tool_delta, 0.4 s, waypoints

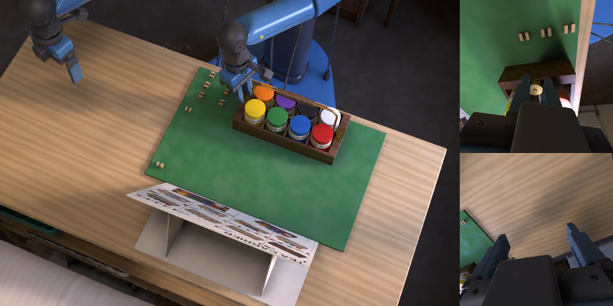R -411 1381 897, 0 100 0, -76 0 65, 94. L 32 1534 904, 13 98 -12, 69 0 73, 22. Base. Camera 1614, 0 90 43, 100 0 0

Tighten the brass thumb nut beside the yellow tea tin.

R500500500 L500500500500500501515 B500500500
